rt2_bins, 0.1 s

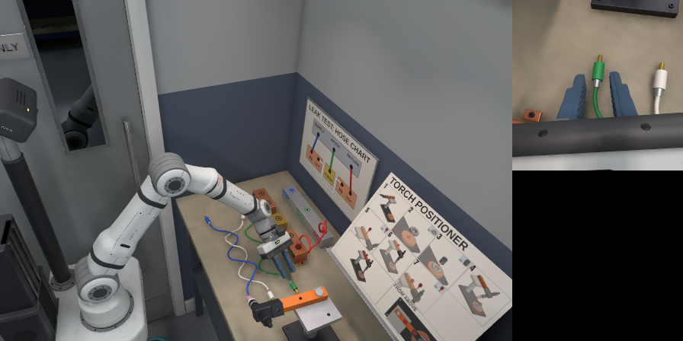R 646 -74 892, 27 -68 -68, -93 -38 0, 26. Camera 261 -825 1975, 25 74 -62, 95 -30 4

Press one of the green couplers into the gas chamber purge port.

0 129 127 127 128 128 128 194
